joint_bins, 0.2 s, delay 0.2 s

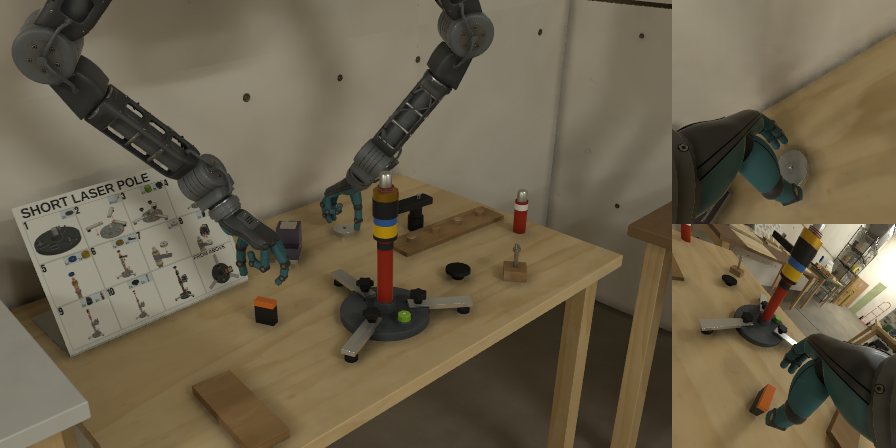R joints -40 33 -51 92 -78 -28 92, 23 -126 112, 0 0 -100, 88 47 0, 66, tips 15 6 124, 24 88 125, 6 87 125, -10 41 66. L joints 7 33 -123 68 55 -22 -102, -189 260 33, 0 0 -100, 98 19 0, 66, tips 15 -7 125, 24 -88 126, 6 -88 125, -10 -40 65. Torso joints 636. Base. Camera 1100 -794 805, -71 56 -42, 63 77 -2

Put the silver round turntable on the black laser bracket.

128 128 128 128 128 128 128 177 128 128 128 128 128 128 128 128 128 128 128 128 128 126 127 124 135 129 123 182 128 128 128 128 128 128 128 128 128 128 128 128 128 128 128 128
